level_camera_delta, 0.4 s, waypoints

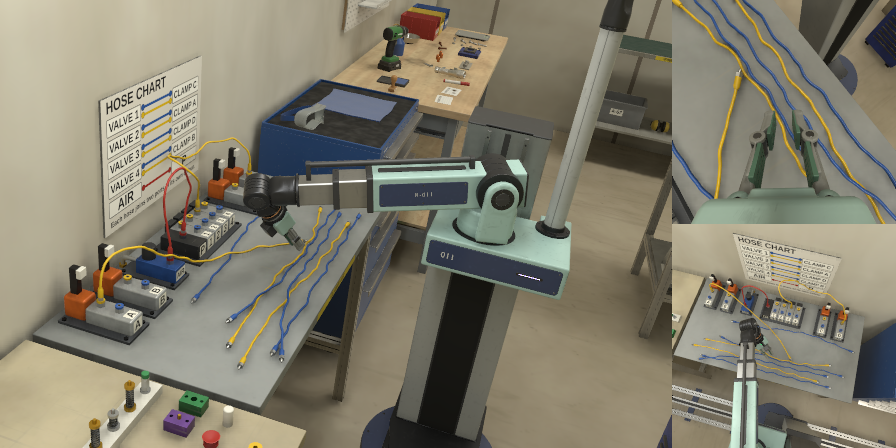R 3 946 1678, 47 79 38, 63 0 -78, 21. Base. Camera 1020, 6 46 88, 99 -12 0

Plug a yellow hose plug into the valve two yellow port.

R502520595507516491500 B500500500
